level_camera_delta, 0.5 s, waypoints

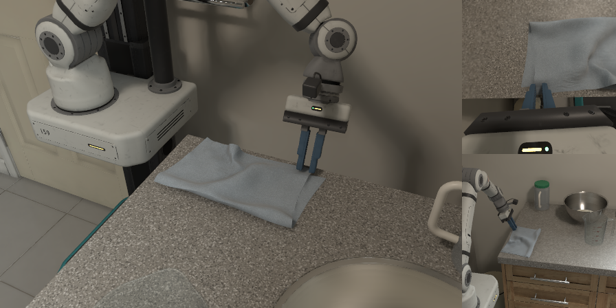R 137 474 586, -16 90 -40, -93 0 36, 12. Camera 490, 0 61 79, 100 1 0

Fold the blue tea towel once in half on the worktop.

R519505483500505501499
